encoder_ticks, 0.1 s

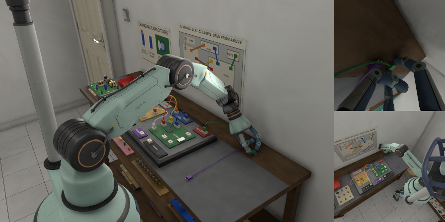R joints -10 65 63 -44 59 120, 645 -33 10, 7 -59 -81, 11 -80 59, 31, tips 0 29 102, 19 11 147, -18 7 146. Torso joints 320. Base. Camera -115 -676 758, 43 76 -49, 84 -53 -8
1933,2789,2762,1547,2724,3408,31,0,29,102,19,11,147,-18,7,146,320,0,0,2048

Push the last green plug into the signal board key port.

1938,2792,2760,1544,2717,3407,26,0,29,102,19,11,147,-10,10,145,319,0,0,2048
